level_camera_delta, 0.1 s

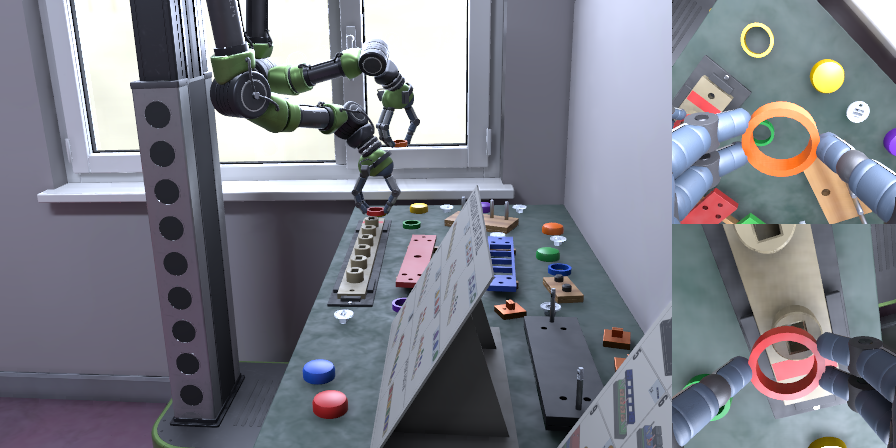R 81 490 1728, -2 100 0, -95 -2 31, 39, tips 0 -28 145, 12 28 147, -12 28 147. L 155 341 1862, 0 100 0, 88 0 47, 39, tips 0 27 145, 12 -28 146, -12 -28 146. Base. Camera 557, -1 29 96, 100 5 0

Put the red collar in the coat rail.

R499503500500500500485t500514496i500489497m500489497 L500500500500500500485t500486496i500512497m500512497 B500500500
